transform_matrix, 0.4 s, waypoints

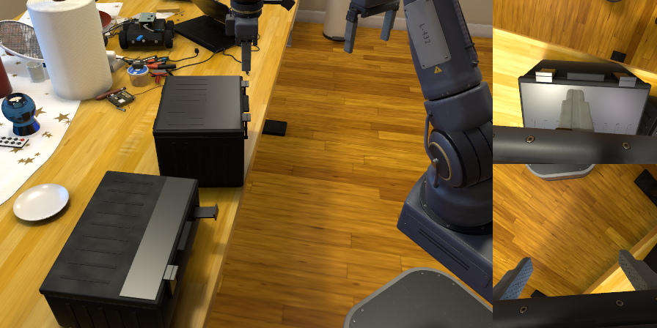R 442 59 291, 0 0 -100, 0 100 0, 110. L 556 324 254, 0 0 -100, -82 57 0, 0. Camera -200 841 728, 63 -43 -64, -56 -83 1
right matrix: -1.000 0.000 -0.002 0.442 0.000 1.000 -0.001 0.059 0.002 -0.001 -1.000 0.291; gripper: 0.110
left matrix: -0.565 -0.825 0.000 0.556 -0.825 0.565 0.000 0.324 0.000 0.000 -1.000 0.254; gripper: 0.000

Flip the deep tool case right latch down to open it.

right matrix: -1.000 0.000 -0.001 0.442 0.000 1.000 -0.001 0.059 0.001 -0.001 -1.000 0.291
left matrix: -0.542 -0.841 0.004 0.604 -0.841 0.542 0.003 0.297 -0.004 -0.002 -1.000 0.223
